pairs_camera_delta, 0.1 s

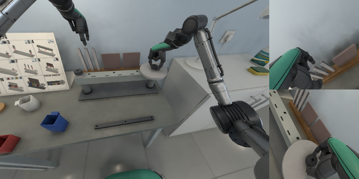R 107 -127 475, -3 68 73, -66 -56 50, 23, tips 16 21 124, 14 72 125, 7 45 74, -10 41 65, -22 39 59. L -244 -249 451, -4 68 73, 14 73 -67, 31, tips 15 -15 124, 15 -78 125, 6 -43 74, -10 -40 66, -21 -39 60. Base. Head -8 30. Camera 415, 4 -68 -73

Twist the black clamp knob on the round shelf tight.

R: position x=+0 y=+0 z=+0 rotation rx=-0.1 ry=+0.1 rz=+0.0 grip=+1 thumb thumb_x=-13 thumb_y=+1 thumb_z=+0 index index_x=+12 index_y=-1 index_z=+0 middle middle_x=+0 middle_y=+0 middle_z=+0 ring ring_x=+0 ring_y=+0 ring_z=+0 little little_x=+0 little_y=+0 little_z=-1 | L: position x=+0 y=+0 z=+0 grip=+1 thumb thumb_x=+0 thumb_y=+1 thumb_z=+0 index index_x=+0 index_y=+0 index_z=+0 middle middle_x=+0 middle_y=+0 middle_z=+0 ring ring_x=+0 ring_y=+0 ring_z=+0 little little_x=+0 little_y=+0 little_z=+0
